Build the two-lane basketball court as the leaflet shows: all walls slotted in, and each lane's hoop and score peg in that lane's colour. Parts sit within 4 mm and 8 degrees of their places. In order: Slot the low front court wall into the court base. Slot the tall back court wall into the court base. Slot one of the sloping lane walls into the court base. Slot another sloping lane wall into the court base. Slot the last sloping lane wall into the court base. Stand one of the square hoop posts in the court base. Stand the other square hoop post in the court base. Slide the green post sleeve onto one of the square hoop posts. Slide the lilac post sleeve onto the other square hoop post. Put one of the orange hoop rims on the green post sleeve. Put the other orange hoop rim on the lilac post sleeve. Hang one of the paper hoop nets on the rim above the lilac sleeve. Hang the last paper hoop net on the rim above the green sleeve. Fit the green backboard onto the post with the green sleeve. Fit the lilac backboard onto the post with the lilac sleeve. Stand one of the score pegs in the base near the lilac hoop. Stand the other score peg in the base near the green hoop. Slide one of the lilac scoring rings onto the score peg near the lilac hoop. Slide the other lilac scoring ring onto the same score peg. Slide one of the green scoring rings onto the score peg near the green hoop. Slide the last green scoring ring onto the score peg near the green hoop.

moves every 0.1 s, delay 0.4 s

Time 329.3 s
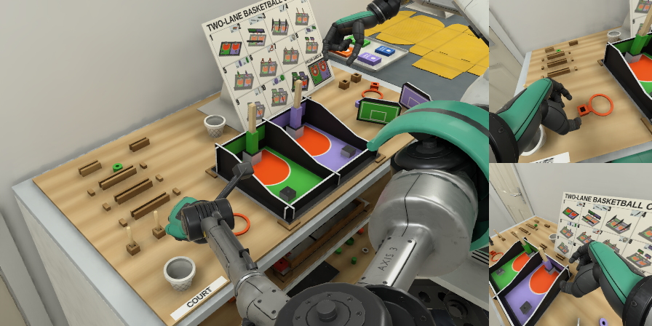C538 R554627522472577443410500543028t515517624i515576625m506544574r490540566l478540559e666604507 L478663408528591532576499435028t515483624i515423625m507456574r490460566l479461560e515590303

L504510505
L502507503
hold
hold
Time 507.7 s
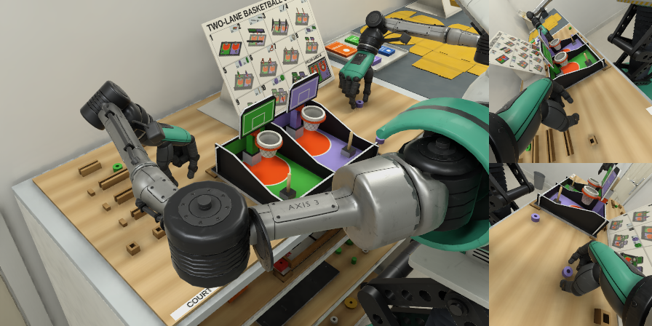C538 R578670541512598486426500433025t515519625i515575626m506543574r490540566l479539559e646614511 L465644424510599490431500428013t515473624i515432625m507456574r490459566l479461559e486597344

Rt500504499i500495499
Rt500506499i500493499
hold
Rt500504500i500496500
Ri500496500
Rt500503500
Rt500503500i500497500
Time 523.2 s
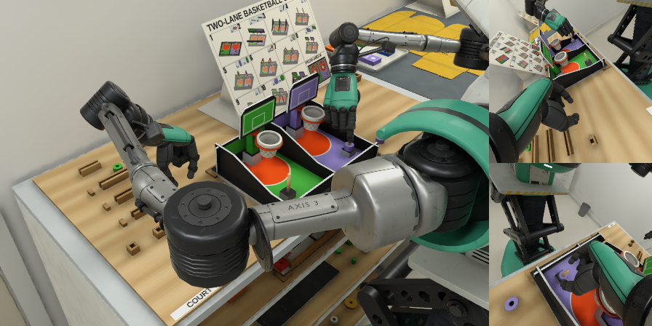C538 R559651480519598495473500404023t515520625i515574626m507544574r491541566l479539560e634615511 L465644424510599490431500428013t515473624i515432625m507456574r490459566l479461559e486597344

R532502523500514501500
R531505522500515501500
R529508520501514501500
R522514515501511501500
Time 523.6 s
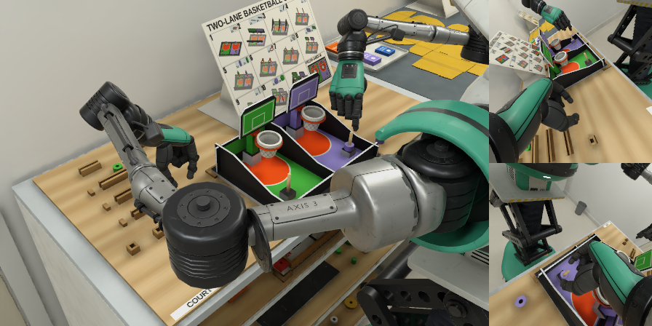C538 R565647484518598493464500407023t515520625i515574626m507544574r491541566l479539560e646611512 L465644424510599490431500428013t515473624i515432625m507456574r490459566l479461559e485597344

R515520510500508500500
R510524506500505500500
R508524505500504500500
R507522504500504500500
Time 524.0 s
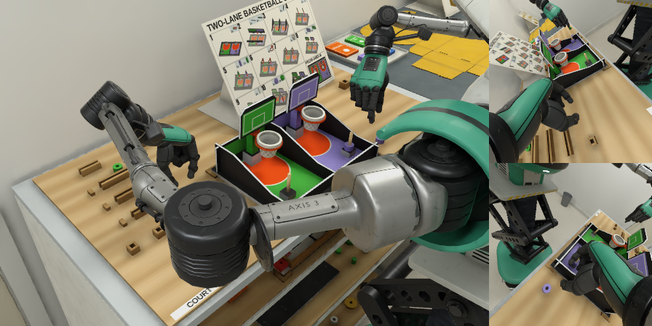C538 R577650493514599491445500416023t515520625i515574626m507544574r491541566l479539560e664607507 L465644424510599490431500428013t515473624i515432625m507456574r490459566l479461559e485597344

R506521503500504500500
R504517502
R502512501500501500500
R500510500
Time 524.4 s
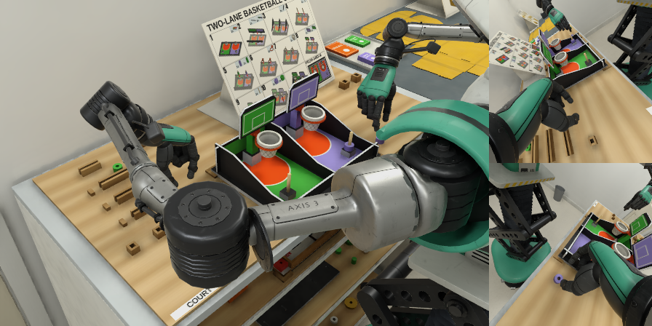C538 R582661496513599489438500422023t515520625i515574626m507544574r491541566l479539560e668608505 L465644424510599490431500428013t515473624i515432625m507456574r490459566l479461559e485597344

R500509500
R500507500
R500504500
hold
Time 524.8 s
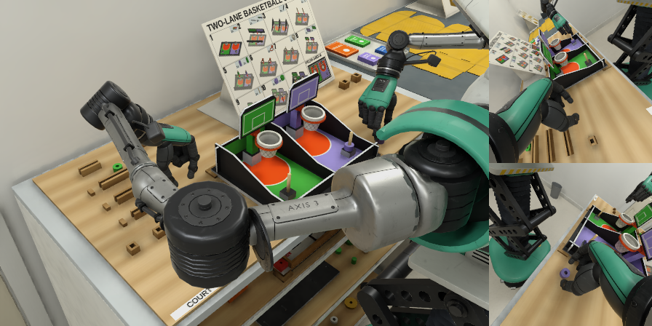C538 R583667497513599489436500423023t515520625i515574626m507544574r491541566l479539560e669609505 L465644424510599490431500428013t515473624i515432625m507456574r490459566l479461559e485597344

hold
R500500499
hold
hold
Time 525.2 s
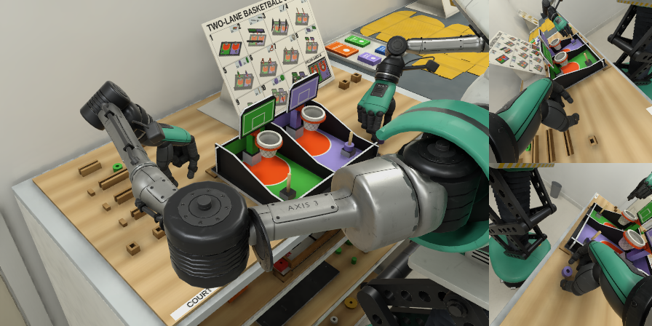C538 R583669497513599489436500423023t515520625i515574626m507544574r491541566l479539560e669609505 L465644424510599490431500428013t515473624i515432625m507456574r490459566l479461559e485597344

hold
R500500500
R500501500
hold
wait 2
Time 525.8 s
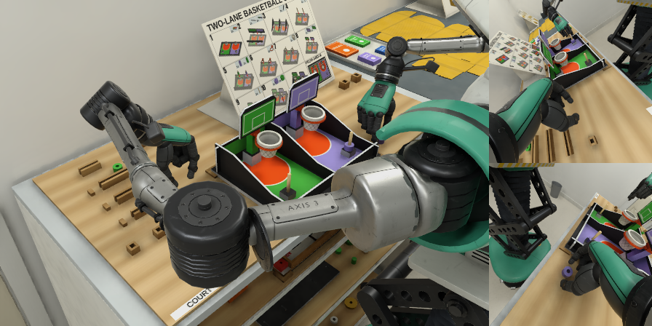C538 R583669497513599489436500423023t515520625i515574626m507544574r491541566l479539560e669609505 L465644424510599490431500428013t515473624i515432625m507456574r490459566l479461559e485597344

Rt501508500i500494500
hold
Rt500508500i500494500
Ri500494500
Rt500505499i500495499r500500499l500500499
Rt500501500i500497500r499500500l500499500
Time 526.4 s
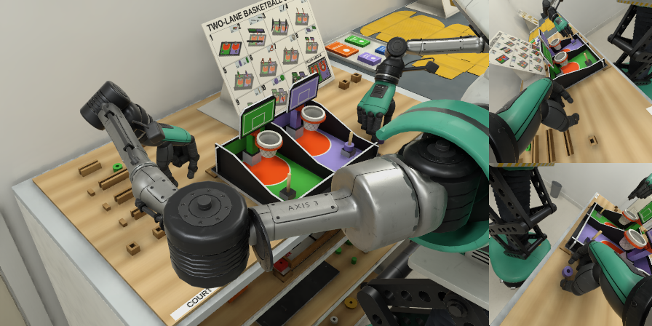C538 R583670497513599489436500423018t515524625i515571626m507544574r491541566l479539560e669609505 L465644424510599490431500428013t515473624i515432625m507456574r490459566l479461559e485597344

Rl500499500
Rt500500499i500498500r500500501l500500501
hold
Rt500501499i500498499
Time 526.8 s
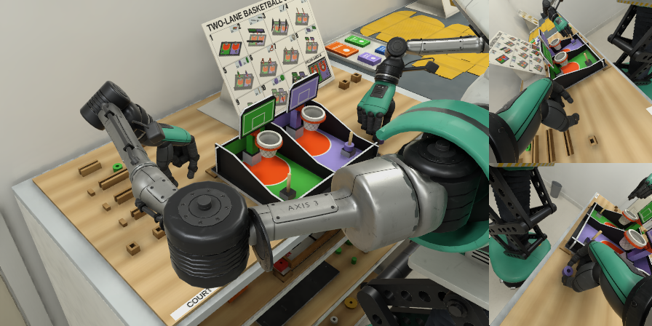C538 R583670497513599489436500423010t515530625i515565626m507544574r490541565l479539559e669609505 L465644424510599490431500428013t515473624i515432625m507456574r490459566l479461559e485597344

Ri500497499
hold
Rt500502500l500500499
Rt500504499i500496499r500500499
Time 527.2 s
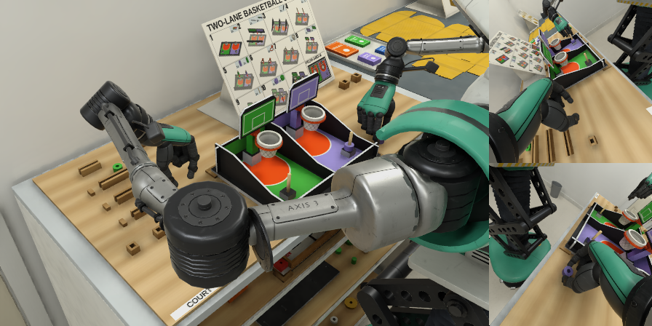C538 R583670497513599489436500423010t515529624i515565626m507544574r490541566l479539560e669609505 L465644424510599490431500428013t515473624i515432625m507456574r490459566l479461559e485597344

Rt501508498i501493498m500500497r500500497l500500497
Rl501500497
R500499500m500500497r500500497
R500497499m500500497r500500497l501501497
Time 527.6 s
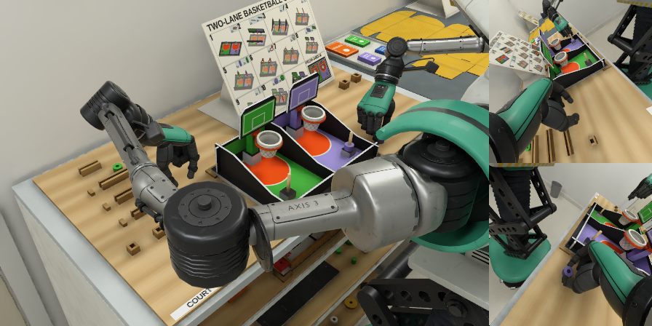C538 R583670497513599489436500423010t515529624i515564625m507544574r490541566l479539560e669609505 L465644424510599490431500428013t515473624i515432625m507456574r490459566l479461559e485597344

R500496499m500500497
R500496500m500500497r500500497l500500498
R500496500m500500497r500500497l500500498
R500494500
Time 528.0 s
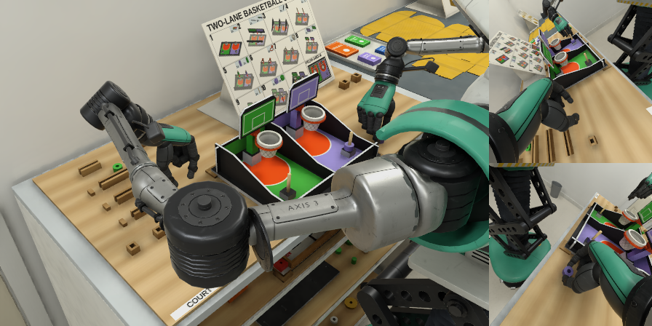C538 R583669496513599489436500423009t515530624i515563625m507544570r490540562l479539556e669609505 L465644424510599490431500428013t515473624i515432625m507456574r490459566l479461559e485597344

R500491500m500500497r499501498l500501499
R499489500
R499489499e500494501
R500490499
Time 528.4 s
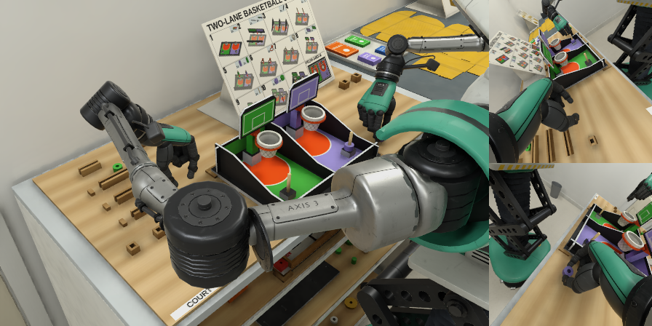C538 R583667496513599489436500423009t515530624i515563625m507544567r491540559l479540553e669609505 L465644424510599490431500428013t515473624i515432625m507456574r490459566l479461559e485597344

R500492499
R500495499m499501500r500501499l500501499
hold
hold
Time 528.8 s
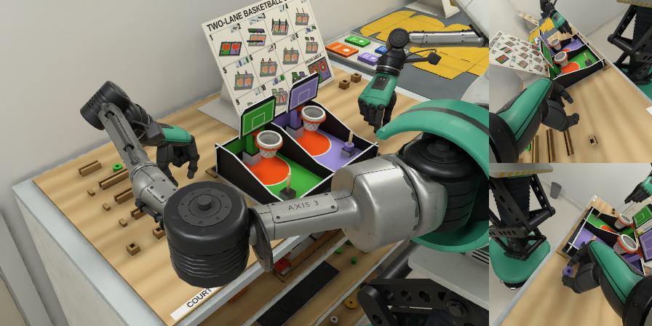C538 R582663496513599489436500423009t515530624i515563625m507544564r490541558l479541553e669607505 L465644424510599490431500428013t515473624i515432625m507456574r490459566l479461559e486597344

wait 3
R497494498500497500500
R494488496500494500500
R491481494500492500500
R488477492499490500500
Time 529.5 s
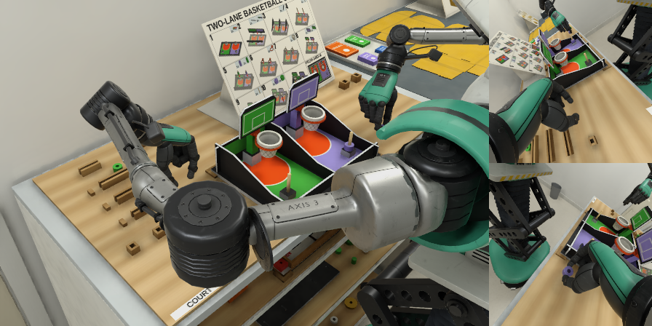C538 R582662496513599489436500423009t515530624i515563625m506545564r490542557l478541552e669607505 L465644424510599490431500428013t515473624i515432625m507456574r490459566l479461559e485597344

R485477490499488499500
R483480488500488499500
R479485486500488500500
R476490484500488500500
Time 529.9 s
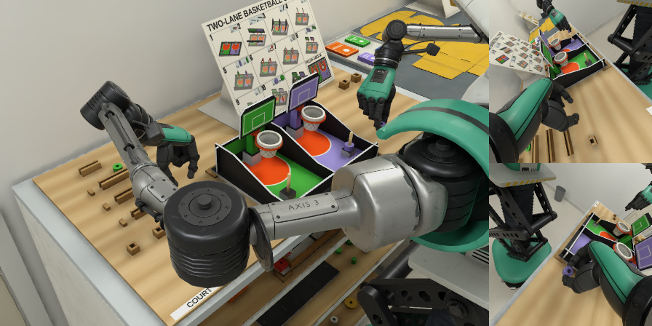C538 R579654494514599490445499416009t515530624i515563625m506545564r490542557l478541552e664608507 L465644424510599490431500428013t515473624i515432625m507456574r490459566l479461559e485597344

R475494483500488500500
R476497482500489500500e465504504
R480500484500492500500e471502502
R484502488500494500500
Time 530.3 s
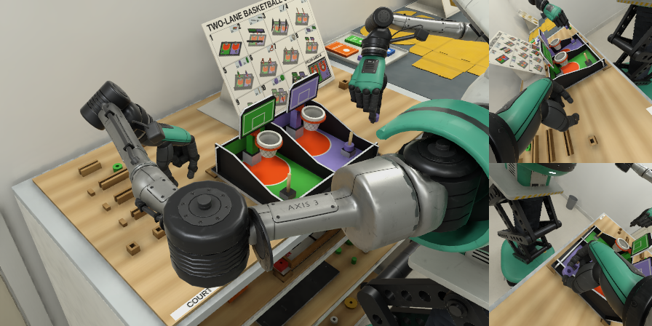C538 R570648488516598493461500408009t515530624i515563625m506545564r490542557l478541552e650611511 L465644424510599490431500428013t515473624i515432625m507456574r490459566l479461559e486597344

R489504492
R493504496
R496504498500500501500
R498503498
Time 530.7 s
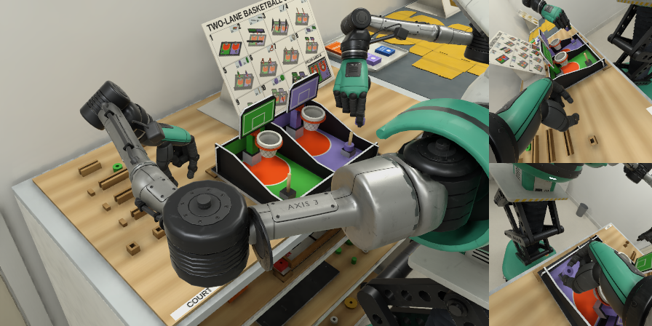C538 R561648481518598495474500403009t515530624i515563625m506545564r490542557l478541552e637613512 L465644424510599490431500428013t515473624i515432625m507456574r490459566l479461559e486597344

hold
hold
hold
hold
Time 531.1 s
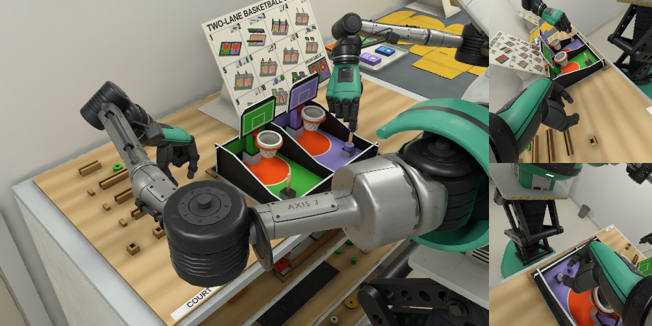C538 R559649480517598495475499403009t515530624i515563625m506545564r490542557l478541552e635614512 L465644424510599490431500428013t515473624i515432625m507456574r490459566l479461559e486597344

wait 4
R500500501
R500501501
hold
R501502500
hold
